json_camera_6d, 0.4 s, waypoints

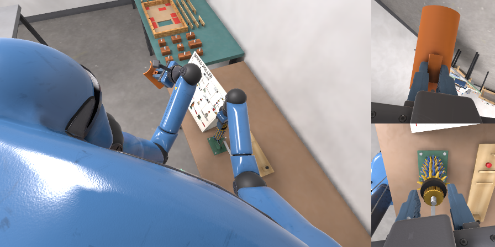R 193 4 825, 0 45 89, 87 -45 23, 44. L -124 -220 725, -63 -23 74, -44 89 -10, 17. Base. Camera 1747, 0 -45 -89
{"right": {"position": [0.193, 0.004, 0.825], "rotation": [-0.500, -0.772, 0.392, 0.866, -0.445, 0.228], "gripper": 0.044}, "left": {"position": [-0.124, -0.220, 0.725], "rotation": [0.638, 0.389, 0.664, -0.440, 0.892, -0.099], "gripper": 0.017}, "base": [0.000, 0.000, 0.000]}

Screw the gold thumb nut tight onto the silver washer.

{"right": {"position": [0.193, 0.004, 0.824], "rotation": [-0.498, -0.773, 0.392, 0.867, -0.443, 0.227], "gripper": 0.040}, "left": {"position": [-0.123, -0.219, 0.725], "rotation": [0.638, 0.388, 0.665, -0.440, 0.892, -0.099], "gripper": 0.010}, "base": [0.000, 0.000, 0.000]}
